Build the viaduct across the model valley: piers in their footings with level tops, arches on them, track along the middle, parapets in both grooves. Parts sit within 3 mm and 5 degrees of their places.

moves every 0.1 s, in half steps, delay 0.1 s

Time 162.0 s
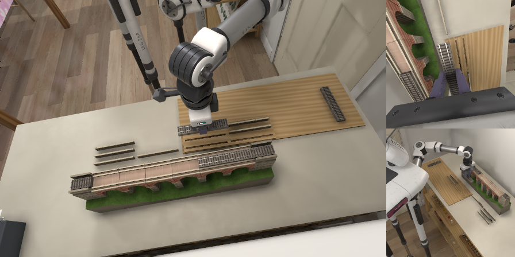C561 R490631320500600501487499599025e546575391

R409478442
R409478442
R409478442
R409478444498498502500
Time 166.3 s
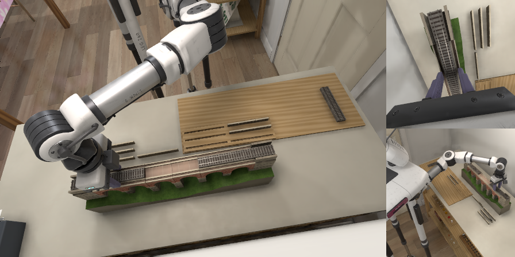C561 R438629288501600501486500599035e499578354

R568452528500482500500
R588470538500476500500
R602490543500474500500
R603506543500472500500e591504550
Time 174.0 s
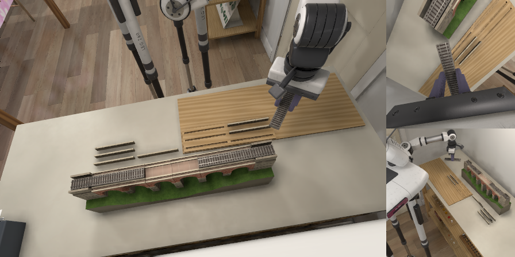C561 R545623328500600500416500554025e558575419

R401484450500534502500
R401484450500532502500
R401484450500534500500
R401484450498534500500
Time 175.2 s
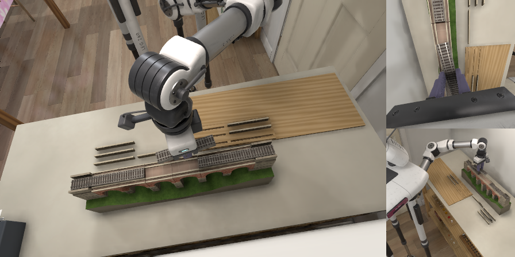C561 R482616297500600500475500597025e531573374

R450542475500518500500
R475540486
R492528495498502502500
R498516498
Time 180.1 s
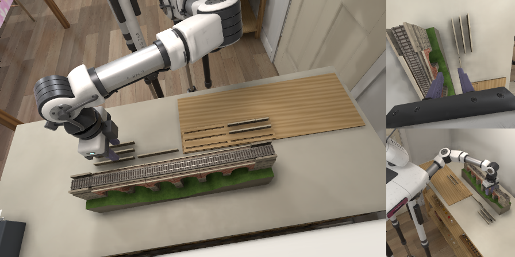C561 R432631307500600500486500599035e507578357

R428580521
R447584519
R463584512
R480572507
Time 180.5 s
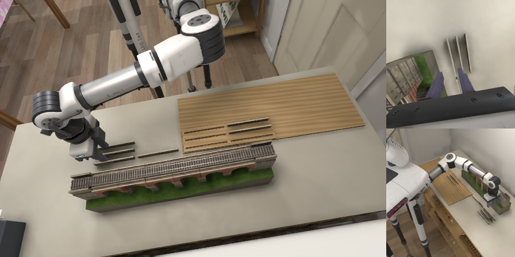C561 R418645311500600500486500599035e497584352

R490554503
R498532500
R500518500
hold
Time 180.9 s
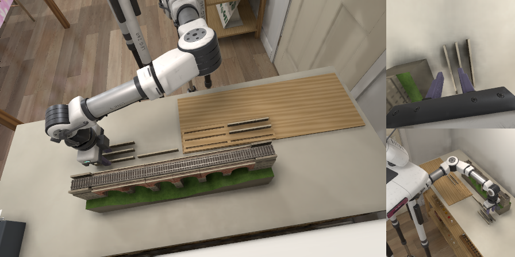C561 R414659313500600500486500599035e496590350

R500502500
hold
hold
R500500498500502500500
hold
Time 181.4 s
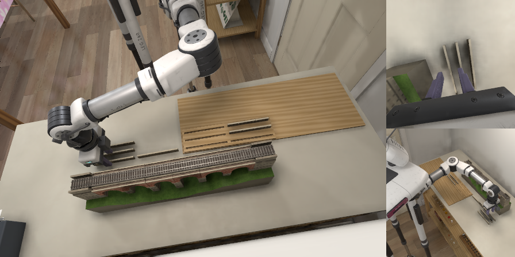C561 R414660313500600500486500599035e496591350

R500500500
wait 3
R500500500500500500495
hold
hold
R500500500500500500495
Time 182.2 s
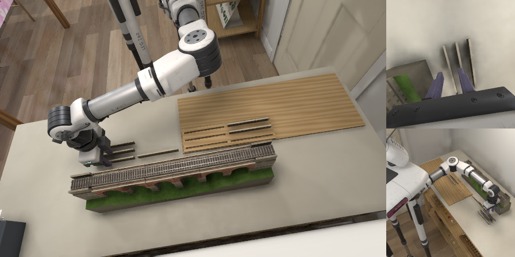C561 R414660313500600500487500599032e496591350

R500500500500500500495
R500500500500500500495
R500500500500500500495
R500500500500500500495
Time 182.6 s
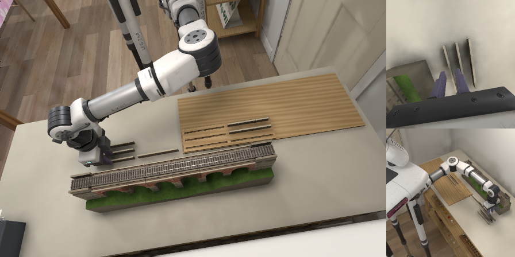C561 R414660313500600500487500599022e496591350

R500500500500500500495
hold
R500502500
R504508500500498500500
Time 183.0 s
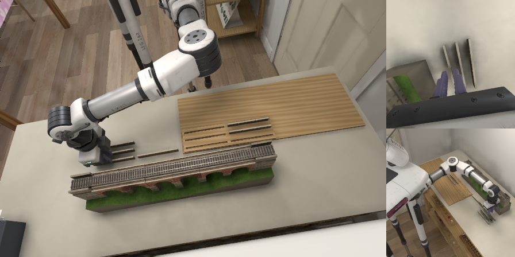C561 R414660313500600500487500599015e496591350

R508516503
R508518503
R504516500
R500514500
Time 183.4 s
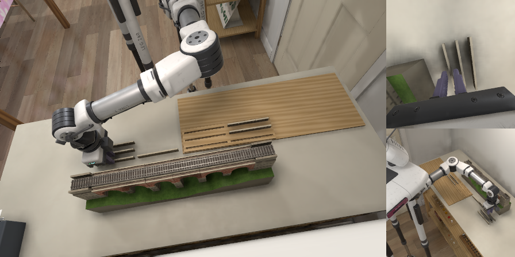C561 R415663313500600500486500599015e497592350

R500510500
hold
R500502500
hold
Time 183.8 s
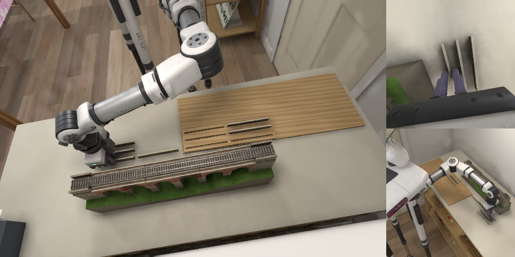C561 R415665313500600500486500599015e497593350

hold
hold
R500500500500500500495
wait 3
R500498500500500500505
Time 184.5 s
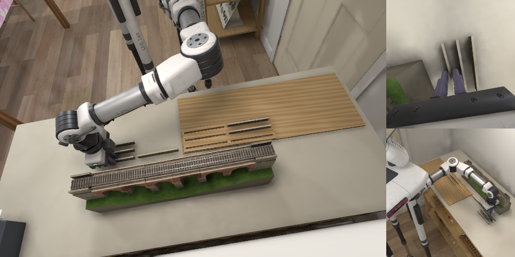C561 R415665313500600500486500599010e497593350

R500498500500500500505
R500500500500500500505
R500500500500500500505
hold
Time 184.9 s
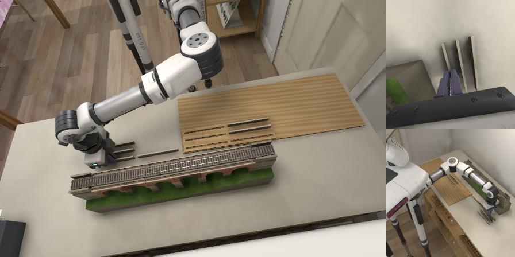C561 R415665313500600500486500599005e497593350

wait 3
R500482500
R500458500
R504430498
R508412495
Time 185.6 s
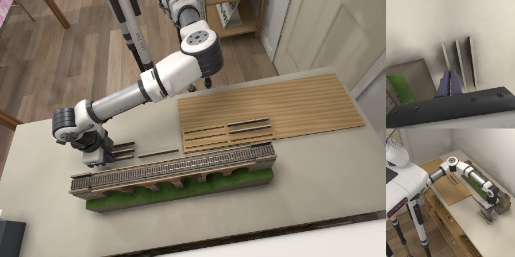C561 R415661313500600500486500599004e497591350

R515400489
R525396482
R538400470
R549408461
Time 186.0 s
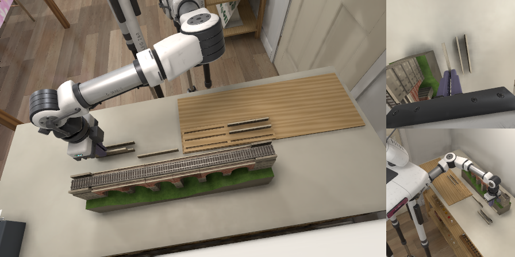C561 R418641310500600500486500599004e498582353

R559420454
R567432448
R568456446
R561480450
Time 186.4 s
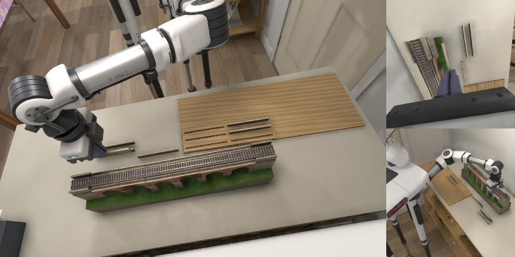C561 R428625302500600500486499599004e501575356

R542508467
R521524483
R506522496
R500512500
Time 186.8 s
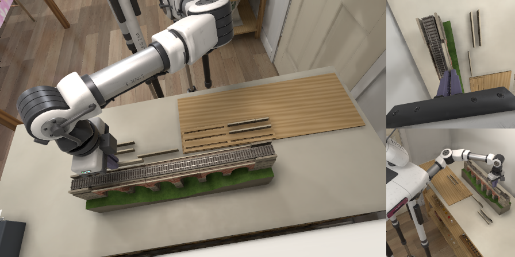C561 R439623293500600500486500599004e503577356

R498506500
hold
hold
R500500500
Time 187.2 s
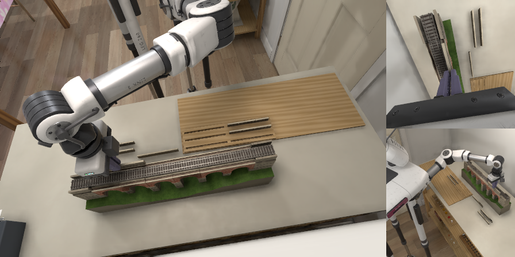C561 R439625293500600500486500599004e503577356

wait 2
R494504500
R490506497
R490508497
R494508498
R498508500
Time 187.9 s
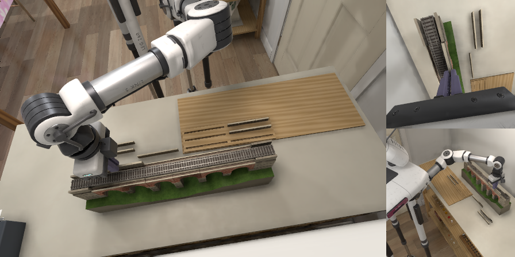C561 R437626293500600500486500599004e502578355

R500508500
R500506500
R500506500
R500506500
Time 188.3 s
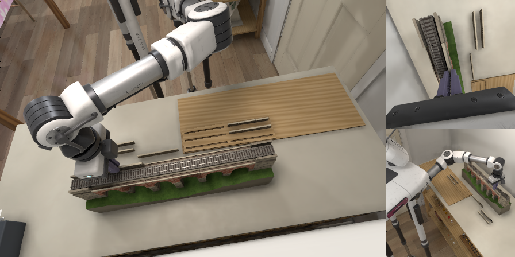C561 R437627293500600500486500599004e502579355

R502508500
R502506500
R500506500
hold
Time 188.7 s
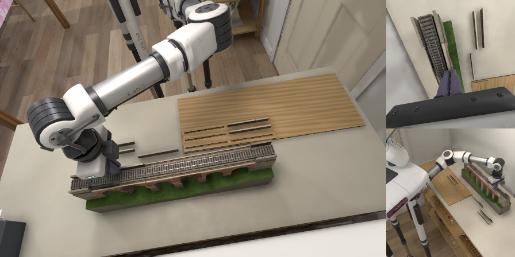C561 R437629293500600500486500599004e503579355

hold
R500502500
hold
hold
R498502500500500500521
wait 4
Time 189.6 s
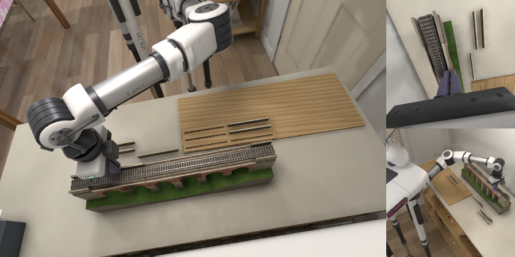C561 R437629293500600500486500599005e502579355

hold
R502490502
R502474504
R511468519
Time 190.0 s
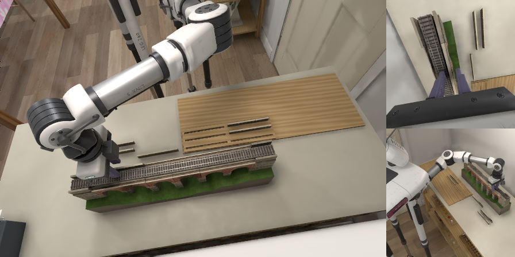C561 R437628293500600500486500599025e502579355

R525476542
R538500563
R543528573
R541554573
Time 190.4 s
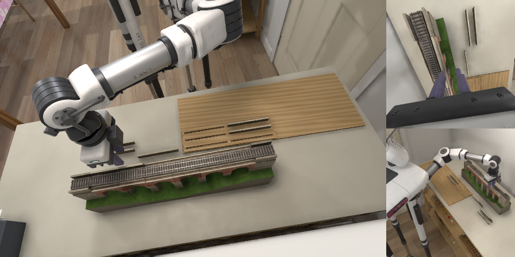C561 R442624301500600500486500599025e510576359

R536572564
R529584552
R524592540
R516592527
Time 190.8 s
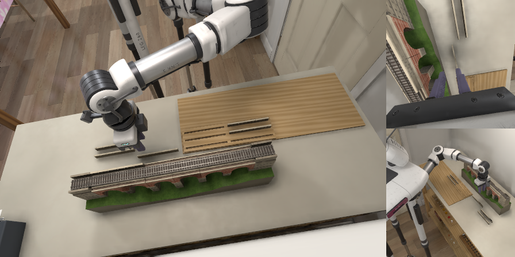C561 R450638314500600500486500599025e524580366

R509584515
R504568506
R502548504
R500530502
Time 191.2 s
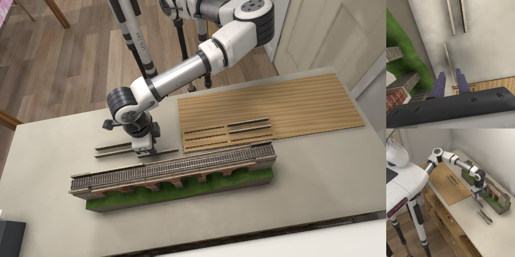C561 R452655318500600500486500599025e529588366

R500516500
R500508500
hold
hold
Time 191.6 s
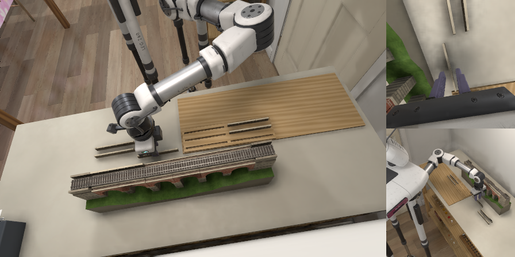C561 R452660318500600500486500599025e529590366

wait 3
R502508498
R502518496
R500520496
R500516498
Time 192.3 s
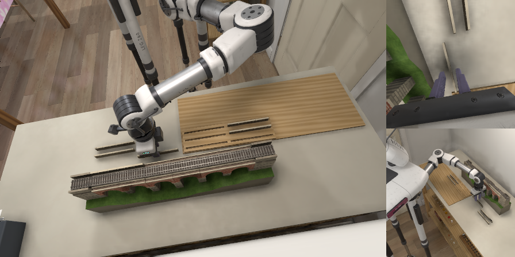C561 R452662318500600500486500599025e529591366

R500512500
R500508500
R500504500
R500502500
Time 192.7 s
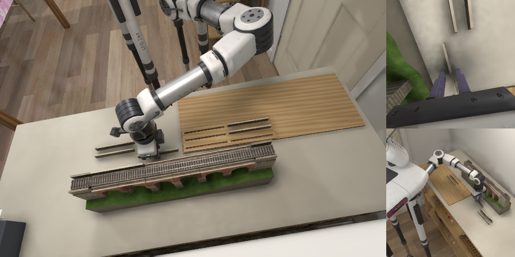C561 R452664318500600500486500599025e529592365

hold
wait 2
R500500500500500500495
hold
hold
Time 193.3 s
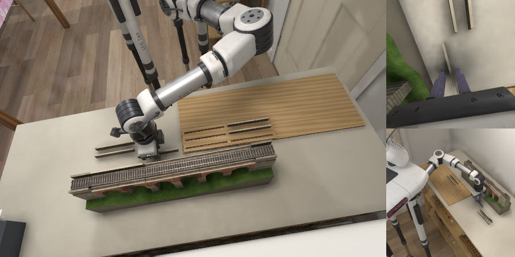C561 R452665318500600500486500599025e529592365

R500500500500500500495
hold
R500500500500500500495
hold
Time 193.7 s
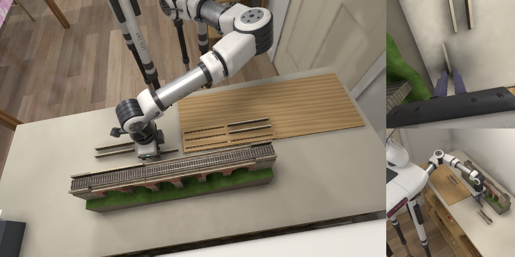C561 R452665318500600500486500599010e529592365

R500500500500500500497
hold
R500500500500500500497
hold
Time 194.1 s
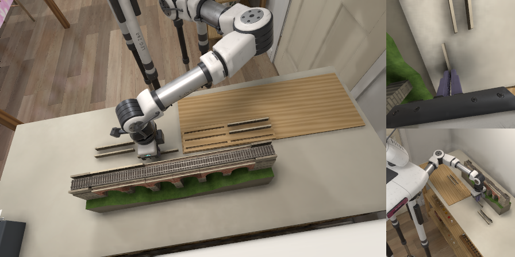C561 R452665318500600500486500599005e529592365

hold
R500500500500500500505
hold
hold
hold
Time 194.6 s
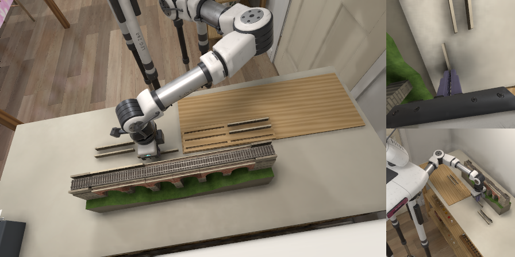C561 R452665318500600500486500599004e529592365

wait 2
R500480500
R504458500
R516432497
R531418492
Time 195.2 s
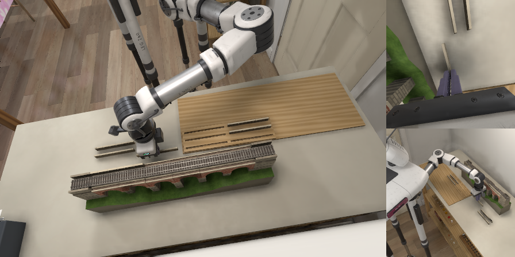C561 R453660318500600500486500599004e529590366

R551414485
R569418480
R582424477
R586430475
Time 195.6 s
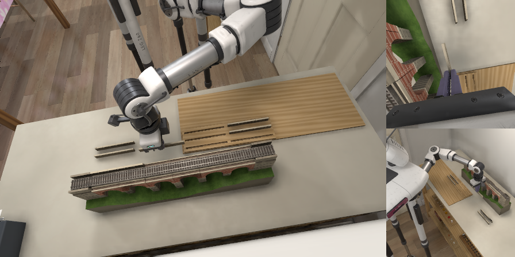C561 R463643315499600500486500599004e533582372

R590438474
R594442472
R596444472
R594448472
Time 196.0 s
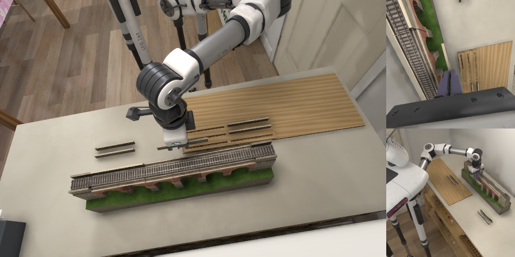C561 R481629309499600500486500599004e539578379

R590460474
R580476475
R557500484
R531518490
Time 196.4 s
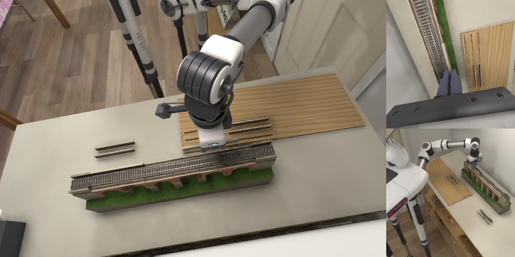C561 R500621303499600500486499599004e541577383

R512520497
R502512498
R500506500
hold
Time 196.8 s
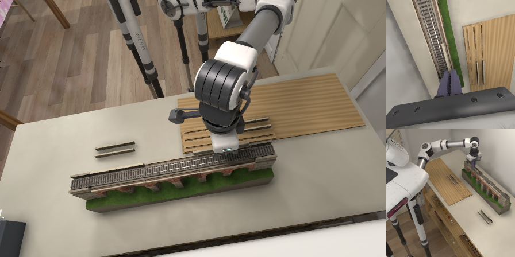C561 R504624302499600500486500599004e542578383

hold
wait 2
R504504500
R510510503500498498500
R510512503
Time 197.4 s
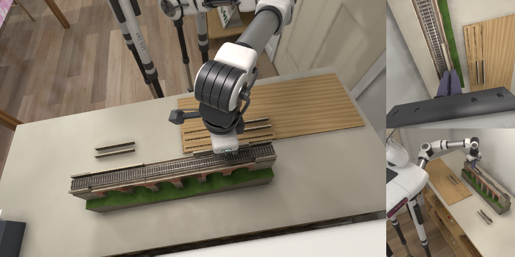C561 R505624302500600500486500599004e542579383

R506510502
R504508500
R502508500
R500506500
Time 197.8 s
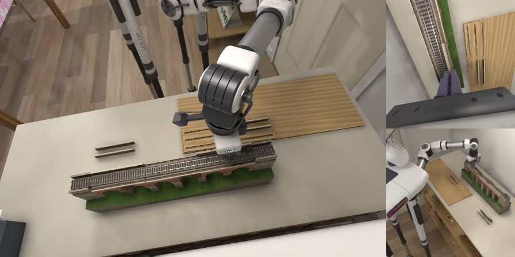C561 R506627302500600500485500599004e543579384

R500506500
R500506500
R500508500
R500506500
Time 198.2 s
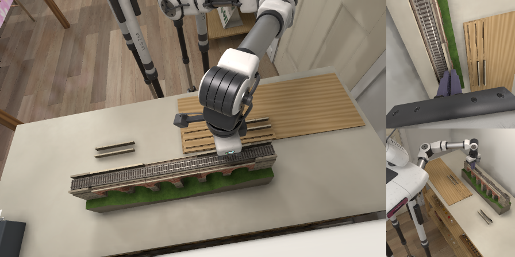C561 R506628302500600500485500599004e544580384

R500504500
R500504500
hold
hold
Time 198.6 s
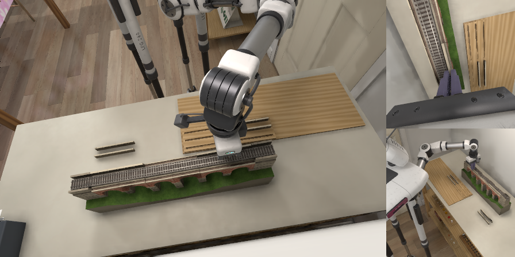C561 R506629302500600500485500599004e544581384

R500502500
hold
hold
R500502500500500500514
R500502500500500500511
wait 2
R502488500
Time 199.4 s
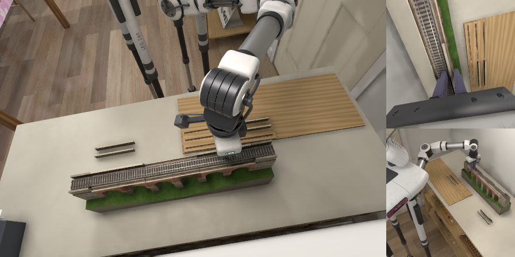C561 R506629302500600500485500599015e544581384

R502470502
R513464519
R531474546500502500500
R550500569
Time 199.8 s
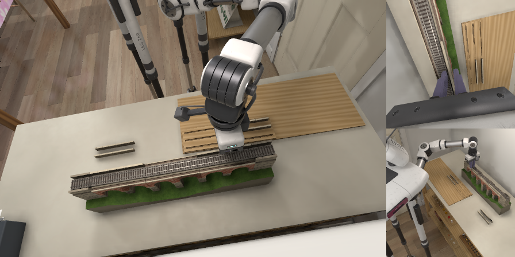C561 R508624305500600500485500599015e544578386

R557528578500502500500
R557552578
R553564574502502500500
R550572569
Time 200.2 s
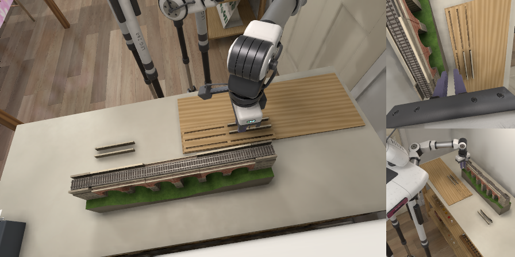C561 R520630321500600499486501599015e554581402

R544582563502502500500
R535586550500502500500
R526584534
R517572521
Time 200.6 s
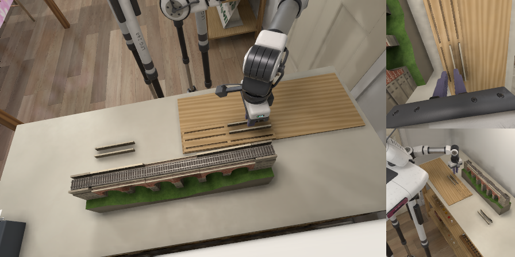C561 R528647333500600500488500599015e561589416

R507554510
R504534502
R500518500
R500508500
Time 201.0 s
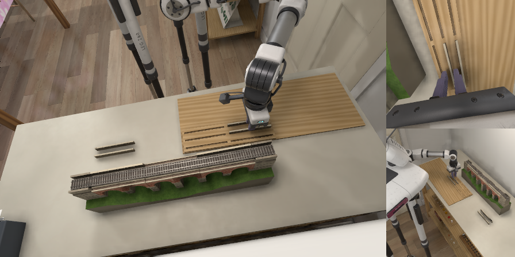C561 R530658335500600500488500599015e563595419

hold
hold
R500500500
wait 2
R500508500
R502516500
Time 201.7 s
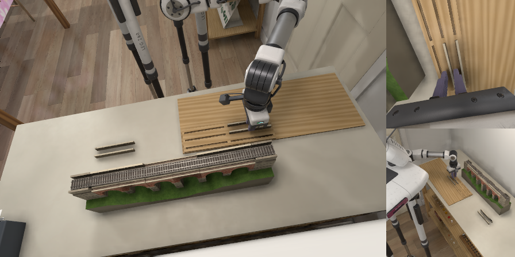C561 R530658335500600500488500599015e563595419

R502520500
R502518500
R500512500
R500508500
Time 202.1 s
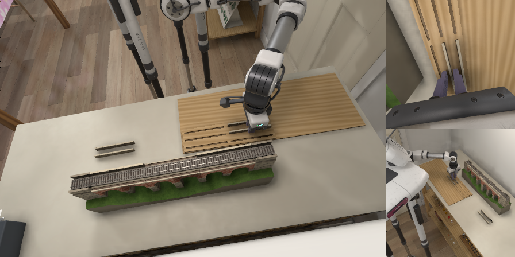C561 R530662335500600500488500599015e563597419

hold
R500502500
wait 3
R500500500500500500495
hold
hold
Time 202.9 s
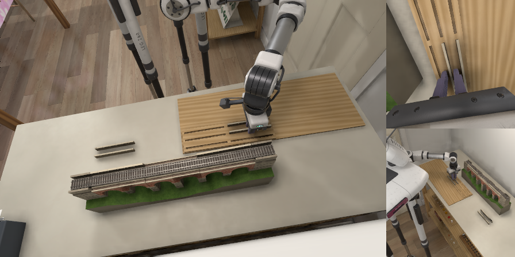C561 R530663335500600500488500599015e563598419

hold
R500500500500500500497
hold
R500500500500500500497
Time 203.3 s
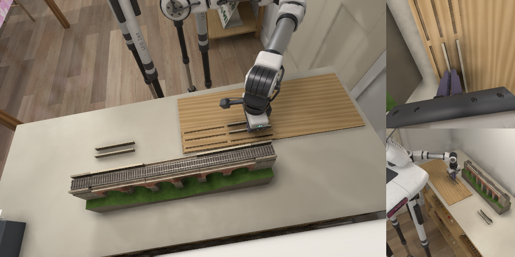C561 R530663335500600500488500599005e563598419

hold
hold
R500500500500500500505
hold
hold
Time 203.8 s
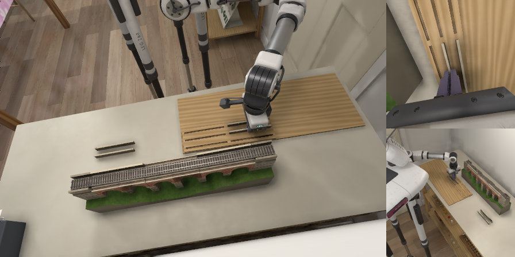C561 R530663335500600500488500599004e563598419

hold
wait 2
R498480500
R494458498
R481434489
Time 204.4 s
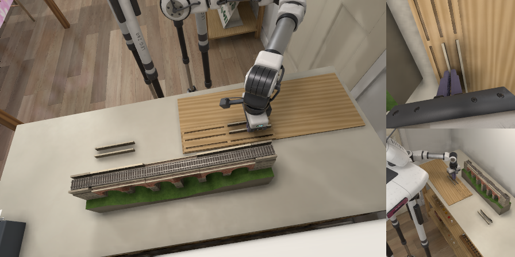C561 R530663335500600500488500599004e563597419

R463422476
R446420464
R431426456
R421434449
